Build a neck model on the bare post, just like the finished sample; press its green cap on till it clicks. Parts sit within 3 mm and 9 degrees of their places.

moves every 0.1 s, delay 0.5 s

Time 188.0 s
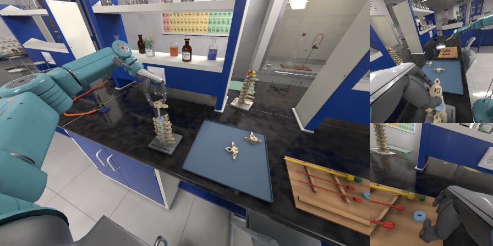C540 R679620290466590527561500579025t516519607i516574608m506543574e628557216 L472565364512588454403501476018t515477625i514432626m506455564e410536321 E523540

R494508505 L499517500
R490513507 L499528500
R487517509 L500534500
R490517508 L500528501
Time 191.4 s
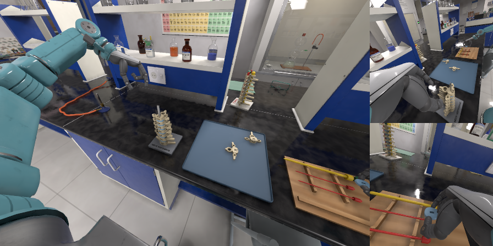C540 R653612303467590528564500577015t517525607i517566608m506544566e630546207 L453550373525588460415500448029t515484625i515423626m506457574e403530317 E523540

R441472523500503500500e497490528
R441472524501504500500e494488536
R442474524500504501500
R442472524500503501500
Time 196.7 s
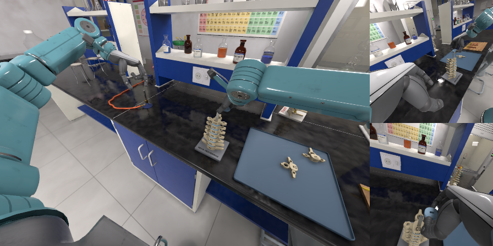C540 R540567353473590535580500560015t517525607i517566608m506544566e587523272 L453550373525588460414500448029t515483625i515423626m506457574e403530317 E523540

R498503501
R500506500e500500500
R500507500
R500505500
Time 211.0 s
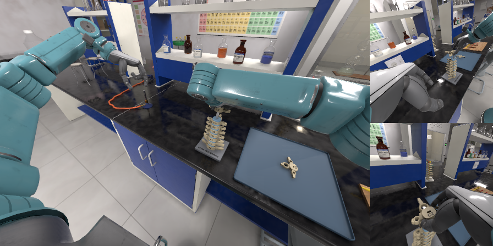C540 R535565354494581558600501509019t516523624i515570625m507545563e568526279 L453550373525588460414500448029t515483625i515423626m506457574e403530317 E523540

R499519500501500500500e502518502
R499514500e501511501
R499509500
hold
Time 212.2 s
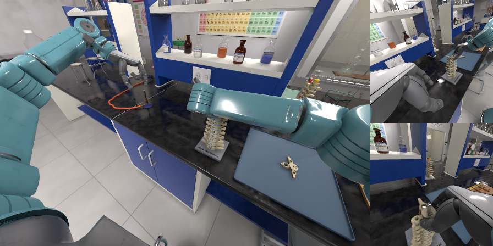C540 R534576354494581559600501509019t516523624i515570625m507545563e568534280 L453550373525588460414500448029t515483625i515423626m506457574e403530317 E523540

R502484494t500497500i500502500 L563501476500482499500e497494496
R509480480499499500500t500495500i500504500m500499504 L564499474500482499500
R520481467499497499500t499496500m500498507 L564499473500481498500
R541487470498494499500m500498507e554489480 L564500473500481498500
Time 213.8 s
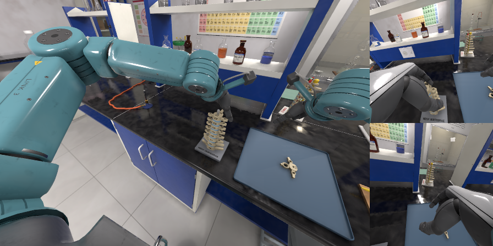C540 R593565333479588544590500543029t515516624i516577626m507544574e621530241 L544566338549587498495501400029t515483625i515423626m506457574e447516326 E523540

R556523470497488497500 L535550485500483499500e548571474
R553528466498488496500 L525543489500488499500e534561474
R551530463498488496500 L514533493500493500500e517545480
R548531462497488496500 L505522498500496500500e507528488
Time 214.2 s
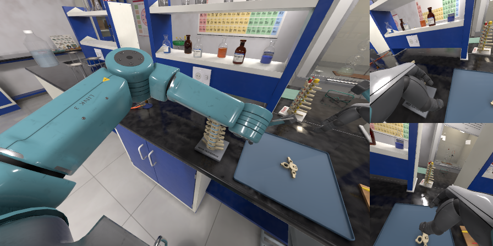C540 R621568324475590534580500559029t515516624i516577626m507543574e628534221 L562588330548587512522501403029t515483625i515423626m506457574e477530322 E523540

R546532463497487497500 L501514500e501516494
R546533463497487497500 L500507501
R546532463497488496500
R545531464497488496500
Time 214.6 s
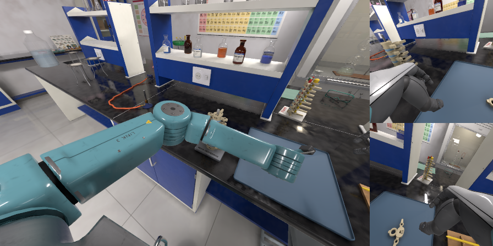C540 R644579309474593526568499573029t515516624i516577626m507543575e630539206 L573606325545587520540501408029t515483625i515423626m506457574e492555311 E523540

R544529467498489496500
R536524474498491497500
R526517480498493498500
R515510488499495498500 L500500500
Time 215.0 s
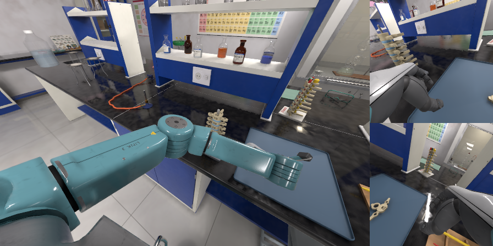C540 R664593293474595517554500584029t515516624i516577626m507543575e630543200 L573610325545587521541501409029t515483625i515423626m506457574e493559310 E523540

R508506493
R504503497
hold
hold
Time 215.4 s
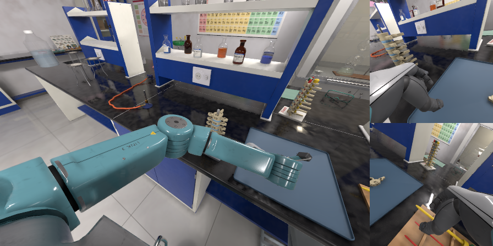C540 R679603280475596511542500591029t515516624i516577626m507543575e630547205 L573610325545587521541501409029t515483625i515423626m506457574e493559310 E523540

hold
hold
B501499499
B508495491
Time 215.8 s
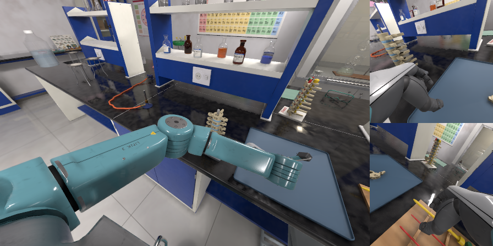C540 R681605278476596511540500591029t515516624i516577626m507543575e630548207 L573610325545587521541501409029t515483625i515423626m506457574e493559310 E523540

B520487478
B532478465
B540473457
B541473456
B534477463
B523485475
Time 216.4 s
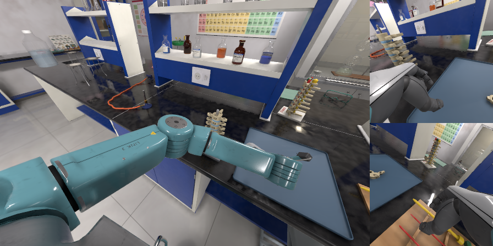C540 R682604279477597511541500591029t515516624i516577626m507543575e633548206 L574610326546586521541501409029t515483625i515423626m506457574e496560311 E523540

B509494489
hold
hold
hold
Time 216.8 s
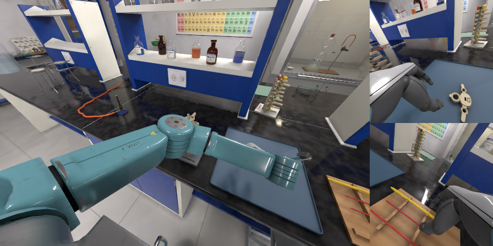C540 R681605278476597511541500591029t515516624i516577626m507543575e631548206 L573611325545587521541501409029t515483625i515423626m506457574e495559310 E523540

hold
hold
hold
L502504501
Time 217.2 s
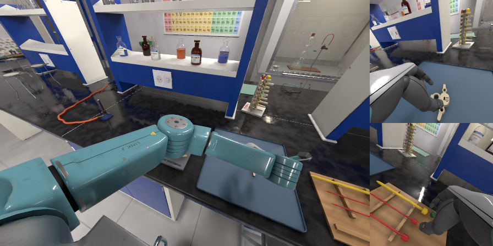C540 R681605279476597511540500591029t515516624i516577626m507543575e630548207 L573610325545587521541501409029t515483625i515423626m506457574e493559310 E523540

L505510503e502510495
L509516504e504517490
L511519505e506519486
L511520505e506519484
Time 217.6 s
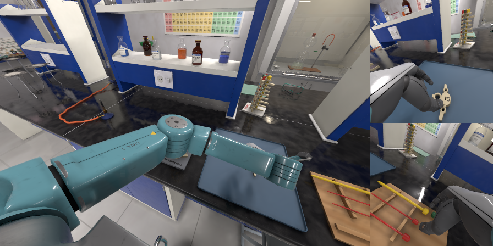C540 R681605279476597511541500591029t515516624i516577626m507543575e630548207 L573610325545587521541501409029t515483625i515423626m506457574e493559310 E523540

L509520505e505517485
L506517503e503514488
L503513501e500510492
L500510500
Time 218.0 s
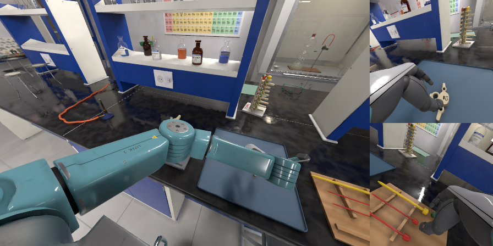C540 R681605279476597511541500591029t515516624i516577626m507543575e630548207 L576615327545587521541500409029t515483625i515423626m506457574e495565305 E523540

L500508500
hold
hold
hold
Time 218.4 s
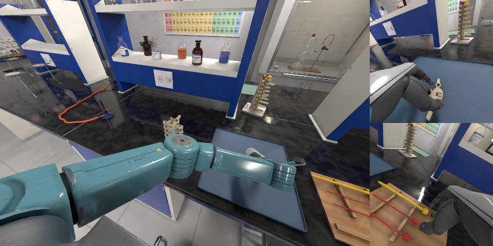C540 R681605279476597511541500591029t515516624i516577626m507543575e630548207 L579623328545587521541500409029t515483625i515423626m506457574e497571300 E523540

R501506500t500506500i500494500 Lt500494500i500507500
R501512500t500511500i500489500 L500501501
R501514501t500504499i500497499m500500499 Li500507500
R501513501t500501500i500499500m499500500 L500501500t500495500i500507500
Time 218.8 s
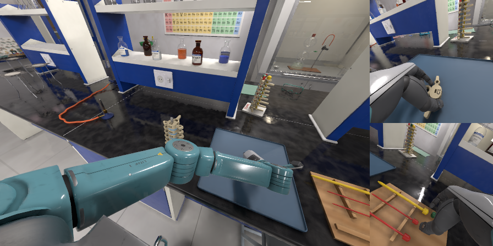C540 R681605279476597511541500591029t515516624i516577626m507543575e630548207 L579626328545587521541501409029t515483625i515423626m506457574e497572299 E523540

R501511500t500503500i500497500 Lt500497499i501505499
R500507500t500503500i500497500 Lt500493498i501508498m500500498
R500503499t500504500i500496500 Lt501489498i502512497m500500497
Rt500503499i500497499 L500498500m500500497
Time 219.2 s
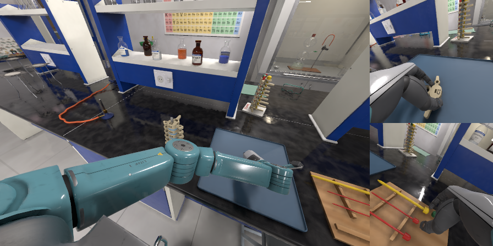C540 R682608279476597511540500591018t515523625i516569626m507543574e630550208 L579626329545587521541501409022t515479625i515428626m506457574e497572299 E523540

Rt499501500i499499500 L500490500t500488498m500500497
Rt500501500i500498500 L498481501500501500500t501488498m500500497
Rt500505499i500495499m501500498 L492473502500504500500m500500497
Rt500500501i500499500m501500500 L485467504500509500500
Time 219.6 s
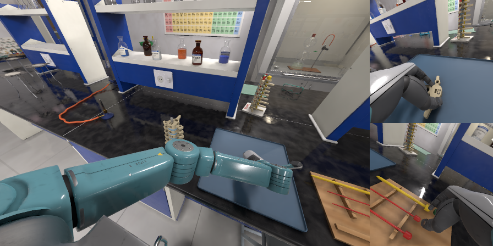C540 R682612279476596511540500591015t515526624i516568625m506543574e629552209 L579626329545587521541501409020t515479624i515430626m507457573e497573299 E523540

Rt500503499i500497499m500500499 L473462507500517500500t501489498m500500497e456485542
Rt500498501i500502501m500500501 L463457510500524500500e440479548
L456452511499528500500m500500497e429474544
L453448511499530500500e425471535
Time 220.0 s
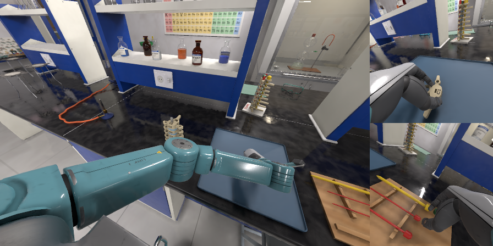C540 R682612279476597511541500591012t515528624i516566625m506543574e629552209 L579621329546587521540501408019t515478624i515430626m507457569e494570304 E523540

Ri499501500 L453447510500531500500m500499498e424469525
L453449511500531501500e425468515
L455449512499531501500
L455449512499531500500
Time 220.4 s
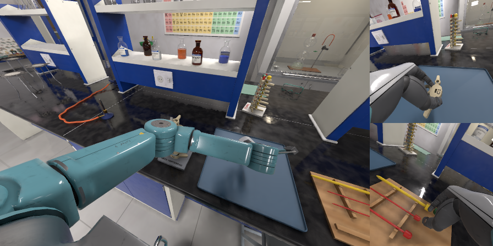C540 R682612279476596511541500591010t515529624i516564625m506543574e629552209 L566604331550586508514501401019t515478625i515430626m507457566e471562322 E523540

L451453513499532500500
L447459514499533500500
L443467516499533500500
L440475516499532499500
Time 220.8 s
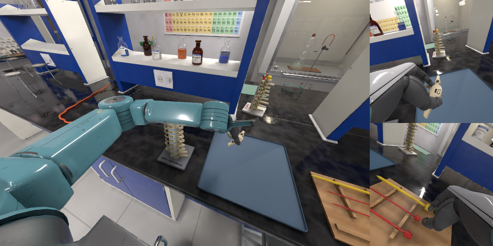C540 R682612279476597511541500591012t515528625i515566625m507543574e630552209 L546582335547587486470501405020t515478625i515431626m507456564e440549329 E523540

L437485515499532499500
L438494514499530499500
L449500512499524500500
L463504510500518500500
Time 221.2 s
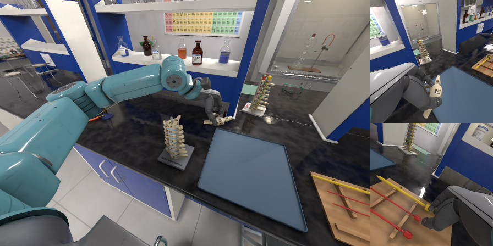C540 R682612279476596511541500591012t515528625i515566625m507543574e630552209 L524564340535587466430500428020t515478625i515431626m507456564e420543326 E523540

L480508505500510500500
L493510502t502489498m500499499
L499508500499501501500
L500505500
